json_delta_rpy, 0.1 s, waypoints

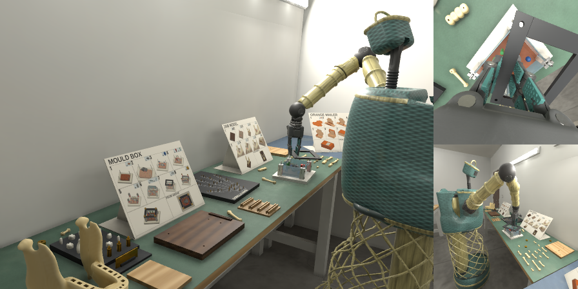R 575 -230 999, 0 0 -100, -76 -65 0, 26. Base. Camera -396 1608 1487, 62 -75 -22, -76 -65 4

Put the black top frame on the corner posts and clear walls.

{"arm": {"position": {"x": -2.8, "y": 0.2, "z": 0.0}, "rotation": {"roll": 0.1, "pitch": 0.0, "yaw": -8.9}, "grip": 0.00}, "base": {"forward": 0.0, "left": 0.0, "turn_left": -0.1}}
